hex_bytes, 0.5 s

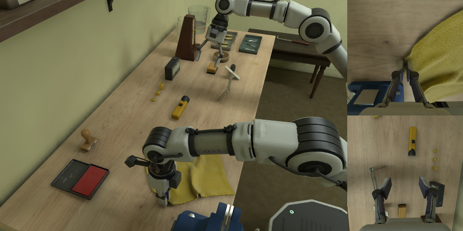R 125 529 951, -28 93 -25, -93 -21 30, 67. L -39 668 421, 0 100 0, 43 0 90, 6. Camera 687, -1 65 76, 100 2 0

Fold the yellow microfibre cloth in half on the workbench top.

8048038038008008004CE7FD7C070A800800800EEB
